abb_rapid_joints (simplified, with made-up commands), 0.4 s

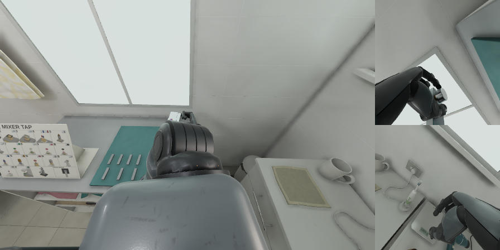R joints 50 60 -48 127 42 -89 74, 557 -138 292, 0 0 -100, 100 -9 0, 15, tips 17 25 123, 25 68 125, 6 44 75, -13 40 66. L joints -28 3 35 94 -80 -78 25, 51 660 152, -92 39 0, -39 -90 -18, 22, tips 17 -20 123, 26 -72 125, 6 -44 70, -13 -41 62. Torso joints 726. Base. Head 85 46. Camera 55 80 682, 6 69 -72, 100 -9 0
T_ROB_R: MoveAbsJ [49.5,59.9,-48.5,126.9,42.3,-89.4,73.7], v10, fine, tool0;
T_ROB_R: g_MoveTo 14.7;
T_ROB_R: Set_thumb [16.9,24.7,123.4];
T_ROB_R: Set_index [25.4,68.1,124.9];
T_ROB_R: Set_middle [5.6,43.6,74.5];
T_ROB_R: Set_ring [-13.1,40.4,66.3];
T_ROB_L: MoveAbsJ [-27.9,3.1,35.5,94.1,-80.5,-77.5,24.9], v10, fine, tool0;
T_ROB_L: g_MoveTo 21.7;
T_ROB_L: Set_thumb [16.9,-19.9,123.2];
T_ROB_L: Set_index [25.8,-72.1,125.1];
T_ROB_L: Set_middle [5.6,-44.0,70.4];
T_ROB_L: Set_ring [-13.2,-40.7,62.3];
Set_torso [726.0];
Set_base [0.0,0.0,0.0];
Set_head [84.9,46.0];

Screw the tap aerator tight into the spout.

T_ROB_R: MoveAbsJ [49.5,60.0,-48.4,127.0,42.3,-89.4,73.8], v10, fine, tool0;
T_ROB_R: g_MoveTo 14.8;
T_ROB_R: Set_thumb [17.1,24.5,123.3];
T_ROB_R: Set_index [25.8,68.1,124.8];
T_ROB_R: Set_middle [5.6,43.6,74.6];
T_ROB_R: Set_ring [-13.4,41.2,65.5];
T_ROB_L: MoveAbsJ [-27.8,3.2,35.6,93.9,-80.4,-77.7,25.1], v10, fine, tool0;
T_ROB_L: Set_thumb [16.8,-19.6,123.3];
T_ROB_L: Set_index [25.6,-72.7,125.0];
T_ROB_L: Set_middle [5.6,-44.0,72.9];
T_ROB_L: Set_ring [-13.2,-40.7,64.8];
Set_base [-0.1,0.0,0.0];
